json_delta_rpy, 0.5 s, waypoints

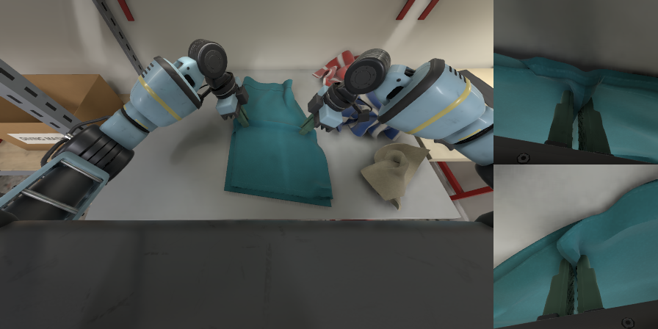R 541 -178 779, 5 33 -94, -99 14 0, 6. L 573 5 779, -6 -40 -91, 99 -15 0, 7. Base. Head 0 63. Camera 207 0 1190, 46 0 -89, 0 -100 0

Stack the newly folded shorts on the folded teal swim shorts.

{"right": {"position": {"x": 0.9, "y": 0.5, "z": 1.0}, "grip": 0.01}, "left": {"position": {"x": 0.0, "y": 0.4, "z": -2.7}, "grip": 0.06}}
